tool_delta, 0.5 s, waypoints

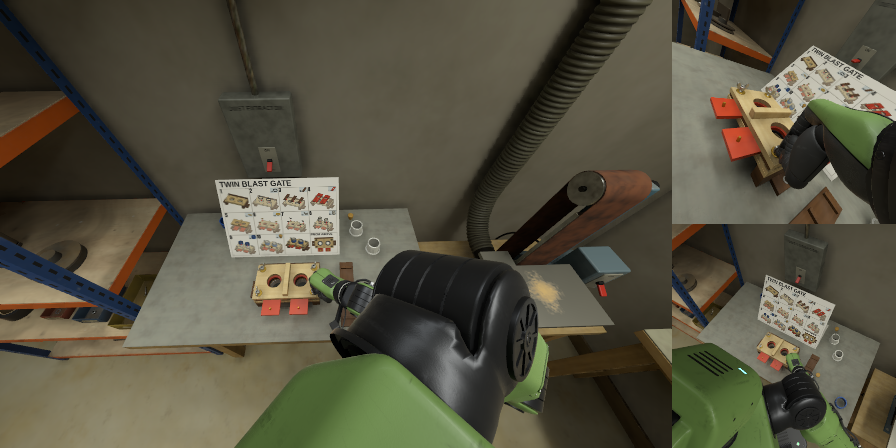R -64 687 274, -25 96 12, -66 -26 70, 0, tips 21 44 80, 17 47 124, 6 43 75, -10 40 66. Base. Head -49 52. Camera 778, 0 79 62, 100 0 0

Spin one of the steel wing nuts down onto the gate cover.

R506505502499500500500t501501501i501492496m500500500r500500500
